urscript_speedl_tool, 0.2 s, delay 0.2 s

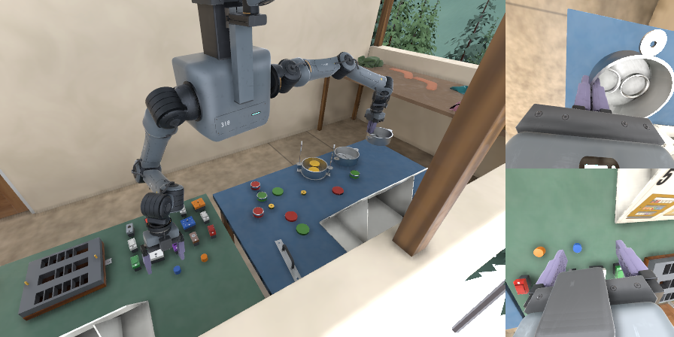R -299 713 460, -4 97 -24, -80 -18 -57, 94. L 672 721 1303, 1 100 0, 45 0 -89, 7. Base. Camera 835, -2 60 80, 100 3 0

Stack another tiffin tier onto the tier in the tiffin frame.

speedl(in_tool([0.001, 0.005, -0.015, 0.00, 0.00, 0.00]), a=5) # right
rq_move(0) # right
speedl(in_tool([-0.002, -0.001, -0.013, 0.00, 0.00, 0.00]), a=5) # left
rq_move(255) # left
set_base([0.000, 0.000, 0.00])
